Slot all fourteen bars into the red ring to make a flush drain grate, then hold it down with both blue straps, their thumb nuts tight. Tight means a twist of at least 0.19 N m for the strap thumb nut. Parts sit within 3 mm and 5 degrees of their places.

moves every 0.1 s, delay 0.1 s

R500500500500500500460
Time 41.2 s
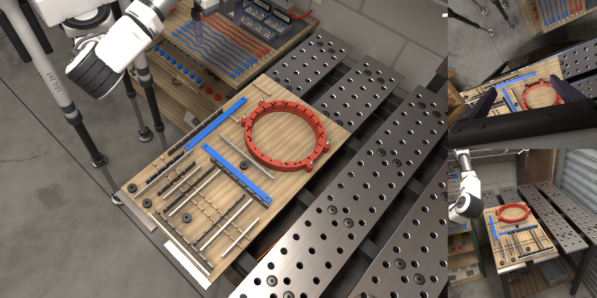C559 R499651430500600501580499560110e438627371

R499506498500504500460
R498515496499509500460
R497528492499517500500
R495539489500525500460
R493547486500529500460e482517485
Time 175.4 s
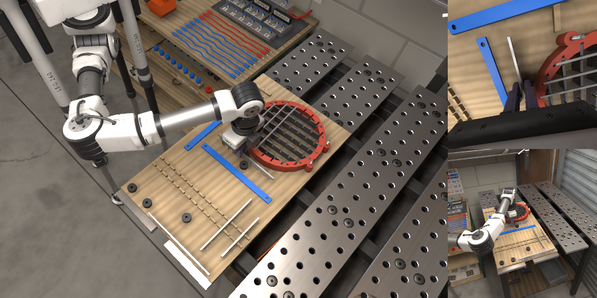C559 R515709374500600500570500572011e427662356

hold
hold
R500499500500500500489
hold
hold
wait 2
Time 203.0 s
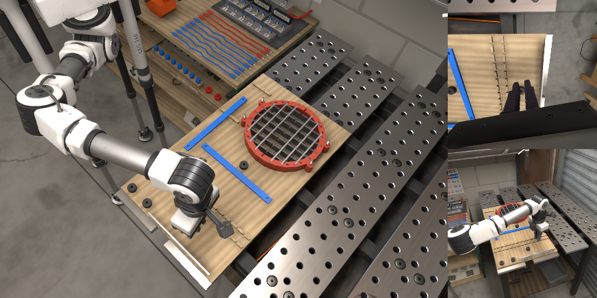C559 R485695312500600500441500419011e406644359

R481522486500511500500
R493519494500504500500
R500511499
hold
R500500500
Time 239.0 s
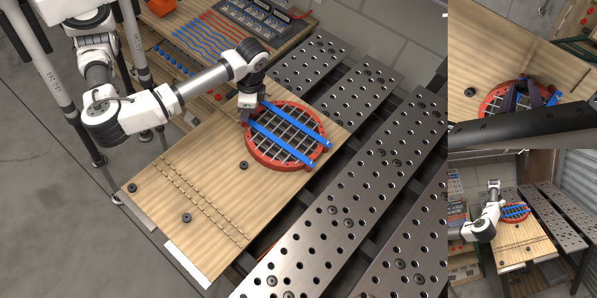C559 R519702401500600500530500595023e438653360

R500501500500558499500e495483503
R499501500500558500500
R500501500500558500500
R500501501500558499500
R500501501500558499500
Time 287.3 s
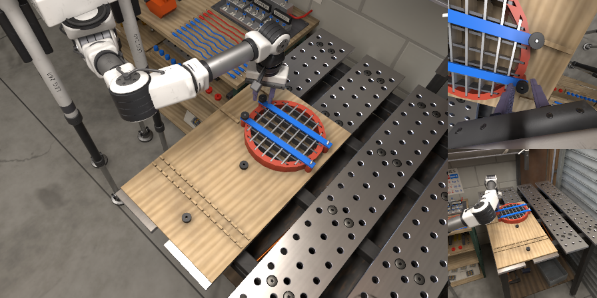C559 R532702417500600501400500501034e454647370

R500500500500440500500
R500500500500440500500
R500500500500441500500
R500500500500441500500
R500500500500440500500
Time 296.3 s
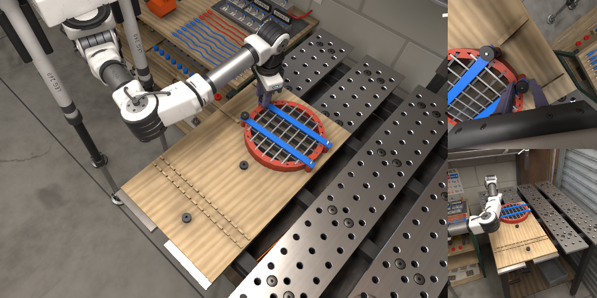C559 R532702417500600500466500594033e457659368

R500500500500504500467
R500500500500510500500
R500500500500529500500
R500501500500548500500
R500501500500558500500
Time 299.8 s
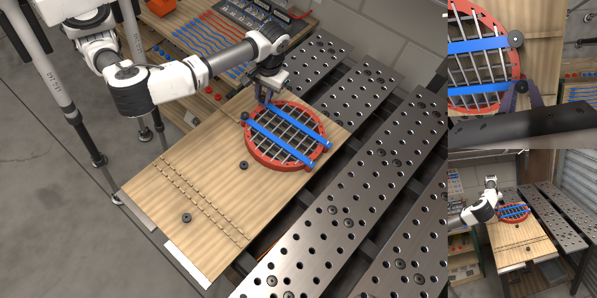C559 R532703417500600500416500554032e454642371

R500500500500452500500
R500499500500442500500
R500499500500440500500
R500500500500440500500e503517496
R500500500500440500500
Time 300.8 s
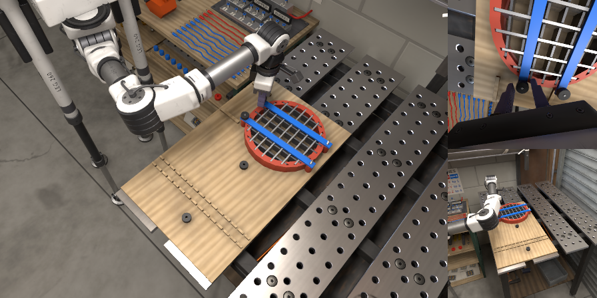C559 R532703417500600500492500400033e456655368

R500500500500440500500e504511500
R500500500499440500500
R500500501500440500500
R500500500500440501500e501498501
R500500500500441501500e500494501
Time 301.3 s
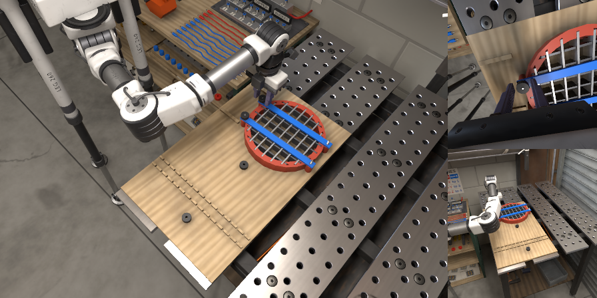C559 R532703417500600500585500447033e457659368

R500500500500441500500
R500500500500440500500
R500500500500440500500e500502500
R500500500500440500500e499493501
R500500500500440501500
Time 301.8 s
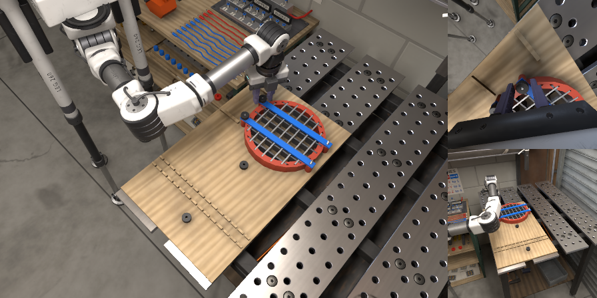C559 R532703417500600500587500550033e456658368

R500500500500440501500
R500501500500441500500
R500500500500441500500e500500500
R500500500500440500500e499492501
R500500500500444500500
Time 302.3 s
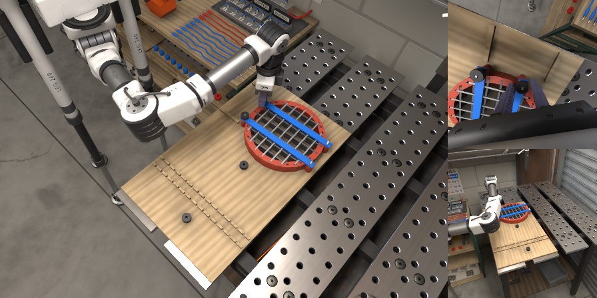C559 R532703417500600500497500600033e456658368

R500500500500464500500
R500500500
hold
hold
R500500500500503500466
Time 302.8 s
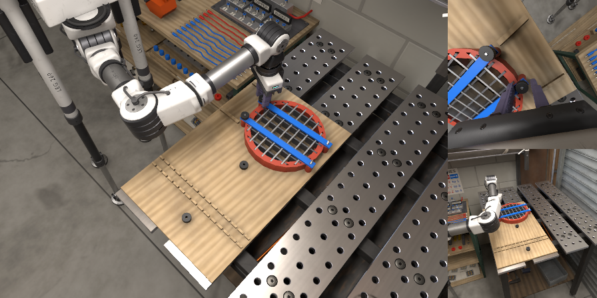C559 R532703417500600500466500594033e456659368

R500500500500510500500
R500500500500530500500
R500500500500549500500
R500500500500558500500
R500500500500560500500
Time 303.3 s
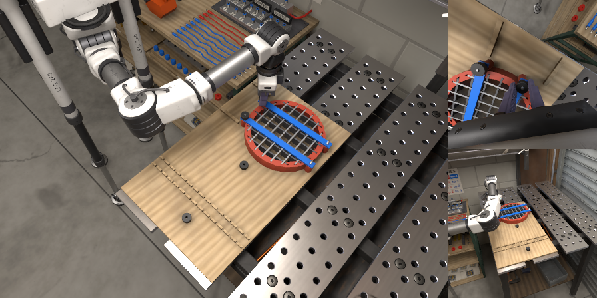C559 R532703417500600500526500597024e456656368

R500500500500561500500
R500500501500562500500
R500500501500561500500
R500500500500561499500
R500500500500561499500
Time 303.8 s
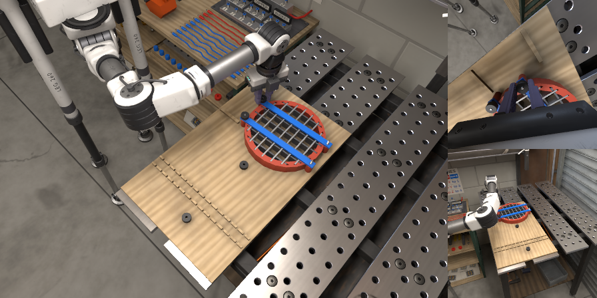C559 R532703417500600500598500520024e455649369

R500500500500561500500
R500500501500561500500
R500500501499561499500e498488503
R500500501499561499500e500499500
R500500500500561500500
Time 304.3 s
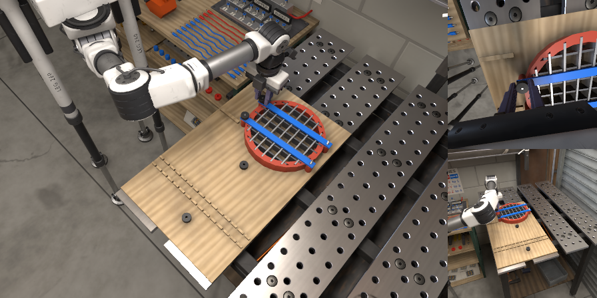C559 R532703417500600500562500421024e454644370

R500500501500561500500e499497501
R500500501500561499500e500500500
R500500501500561499500
R500500501500561500500e500502499
R500500500500561500500e501504499
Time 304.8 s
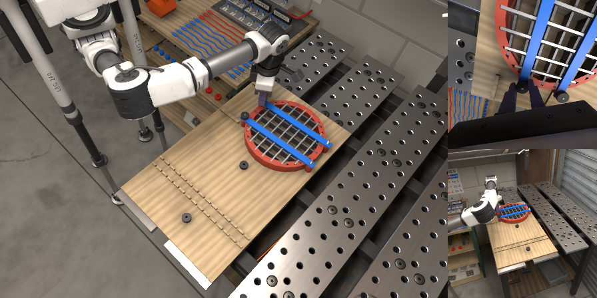C559 R532703417500600500458500409024e453643370

R500500501500561500500e500500500
R500500501500562500500e501501500
R500500500500558500500
R500500500500538500500
hold
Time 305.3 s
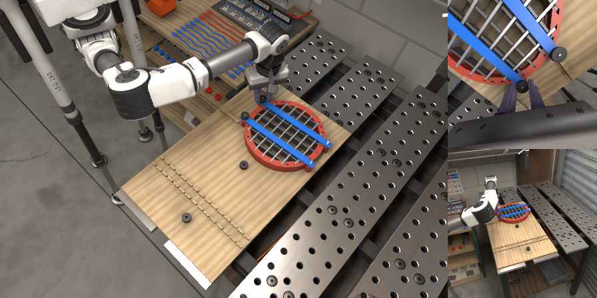C559 R532703417500600500402500482024e453643371

R500500500500504500500
hold
hold
R500500500500501500510
hold
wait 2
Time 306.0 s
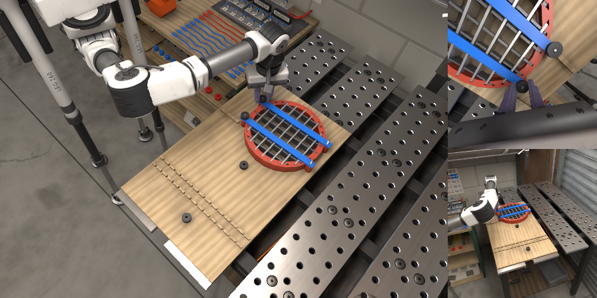C559 R532703417500600500401500485032e453642371

hold
hold
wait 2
R499490497500499500500
R498481491500494500500
R494478479500477500500e488501493
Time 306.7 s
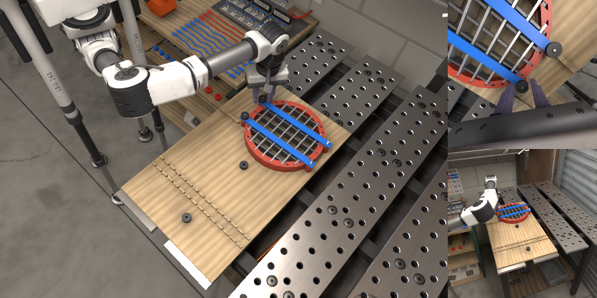C559 R532700417500600500401500484034e452641371

R490481467500460500500e482509487
R488488459500451501500e478514484
R487494456500448501500
R487499456500448500500
R486500456500448500500
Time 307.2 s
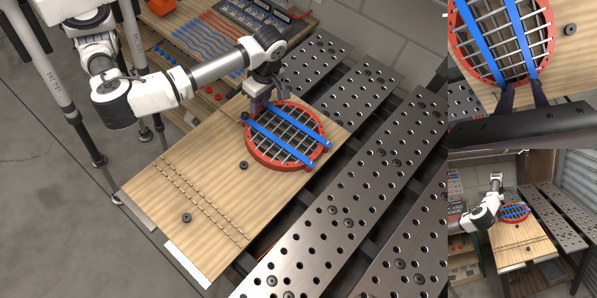C559 R527693398500600501440500420034e441648363

R486500455499448500500
R487501456499447500500
R487504456500447501500e480502494
R488507457500449501500e481502495
R490516464500456500500
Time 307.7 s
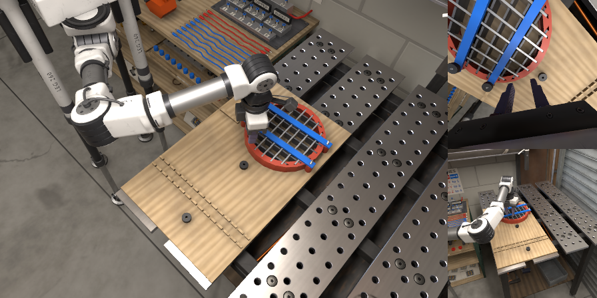C559 R520694374500600500530500405034e431652359

R492526474500465500500
R496527486500480500500
R498521495
R500511500
hold
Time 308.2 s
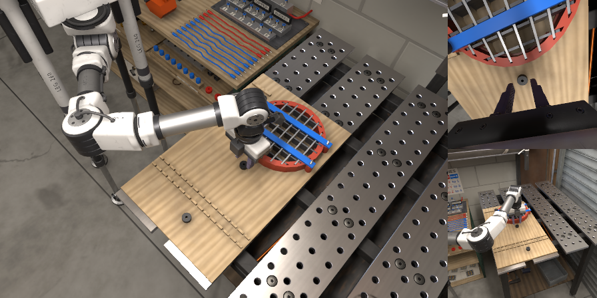C559 R517705365500600500566500425034e427659356

hold
R500500500
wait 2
R500504500
R499508500
R499511500
R500511500
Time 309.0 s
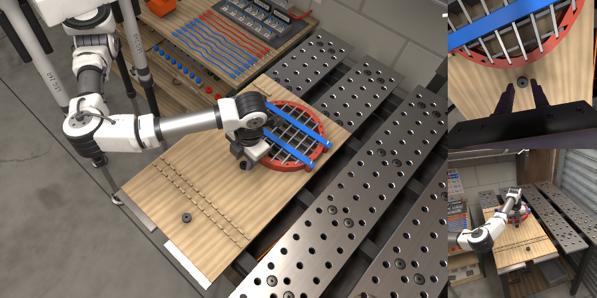C559 R517708365500600500566500424034e427660356

R500509500
R500506500
R500503500
hold
hold
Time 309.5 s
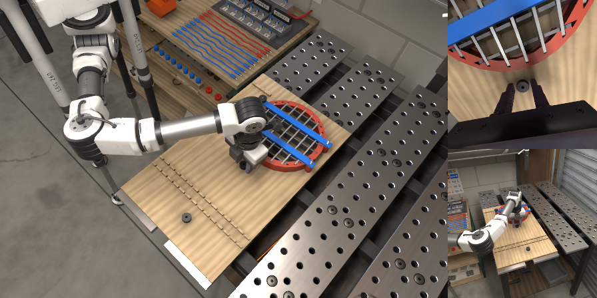C559 R517711365500600500566500424034e427662356

R500500500500500500466
hold
hold
hold
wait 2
R500489500
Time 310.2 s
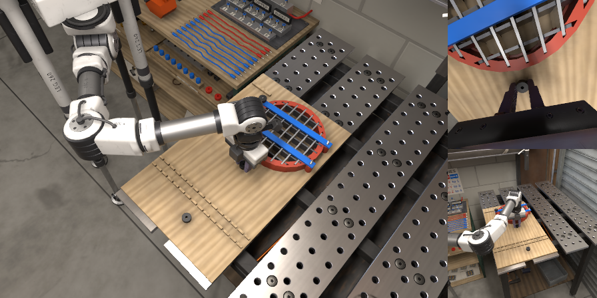C559 R517711365500600500566500424023e427662356

R501476500500499500500
R505462499500494500500
R511456499500486500500
R526463499500470500500e529479511
R540475498500456500500e541481516
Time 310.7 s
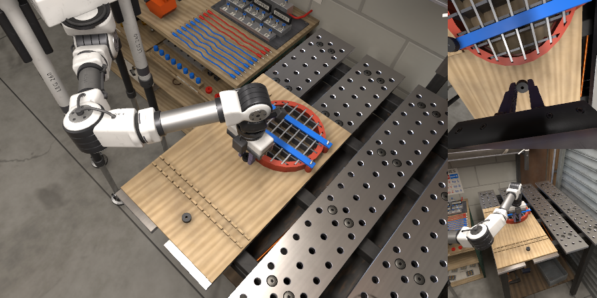C559 R520695365500600500576500435023e433653359

R550488497500449500500e550490520
R552495497499447500500e553500522
R553500497499446500500
R552503497500447500500
R550507498500449500500
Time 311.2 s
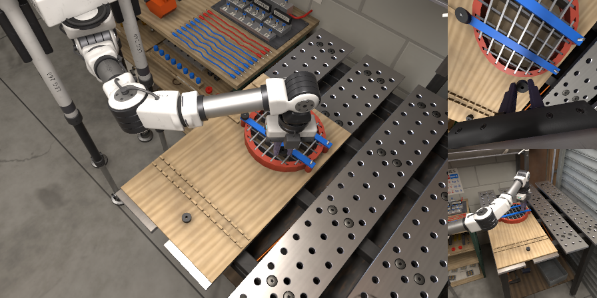C559 R546690364499600501597500522023e461652372

R544512498499454499500
R529516498499464499500
R514517498499476499500
R505511498499488499500
hold
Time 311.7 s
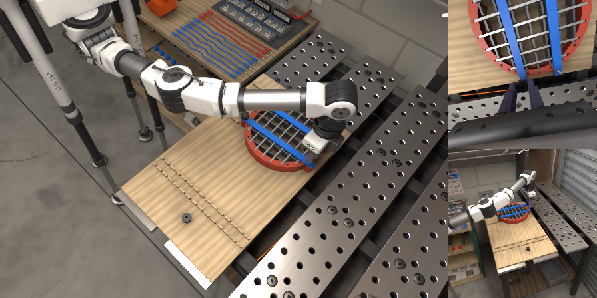C559 R562696363500600500564500577023e475655384

hold
hold
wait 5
R500501501
R501502501
R501504501
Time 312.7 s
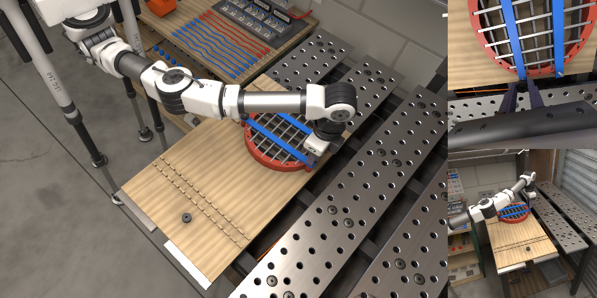C559 R562697363500600500564500577023e475656384

R501506500
R500507500
R500507500
R500507500
R500506500
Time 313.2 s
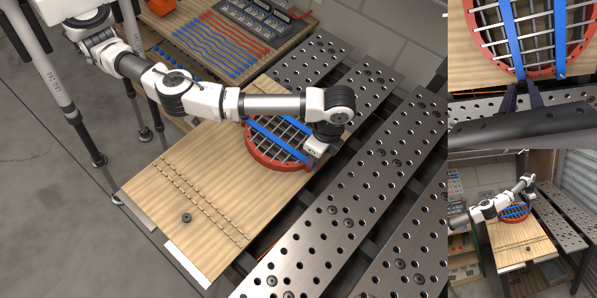C559 R562700363500600500563500577023e475657383

hold
hold
R500502500500523501500
R500502500500546500500
R500502500500557500500
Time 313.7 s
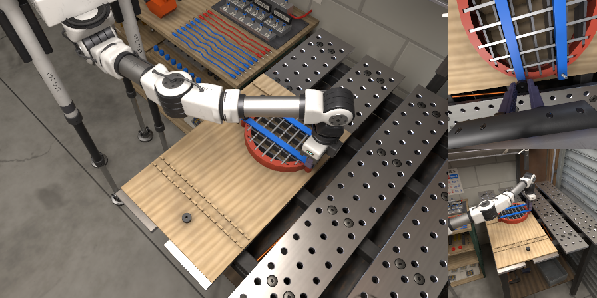C559 R563701363500600500578500562023e475658383

R500502500500558500500
R500502501500558500500
R500502501500558500500
R500502501500559500500
R500502500500559500500
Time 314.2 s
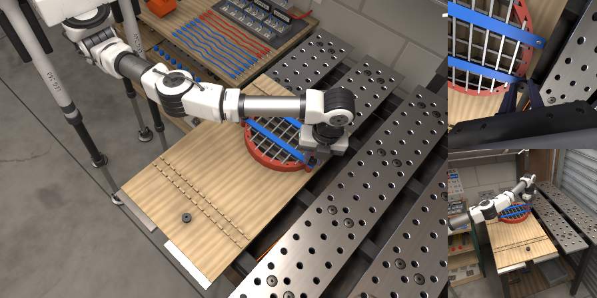C559 R562701363500600500593500464023e475657383

R500502500500558500500
R500502500499558500500
R500502501499559500500
R500502500499559500500
R500502500500558500500
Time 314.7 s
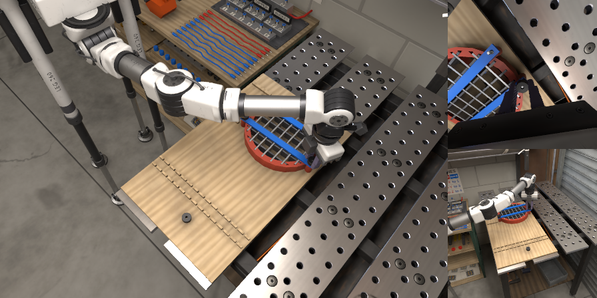C559 R562701363500600500515500401023e475657383

R500502500500558500500
R500502500499559500500
R500502500499559500500
R500502500500558500500
R500502500500558500500
